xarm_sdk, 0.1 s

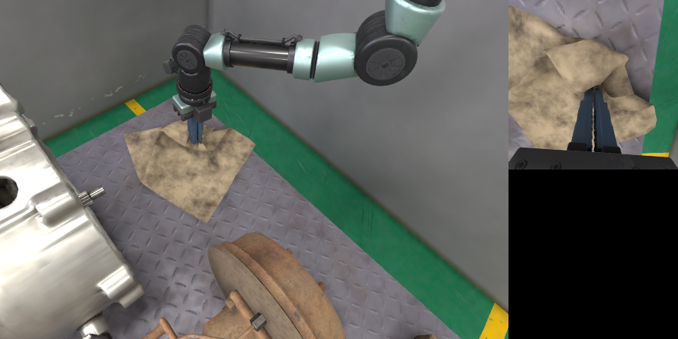R 336 -56 30, 0 0 -100, -80 -60 0, 2. Camera 283 386 600, -13 -53 -84, -99 0 15
arm.set_servo_cartesian([336.4, -55.7, 29.6, -180.0, -0.2, -53.0])
arm.set_gripper_position(25)

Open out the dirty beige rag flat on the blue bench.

arm.set_servo_cartesian([336.5, -55.7, 29.6, -180.1, -0.1, -53.0])
arm.set_gripper_position(184)
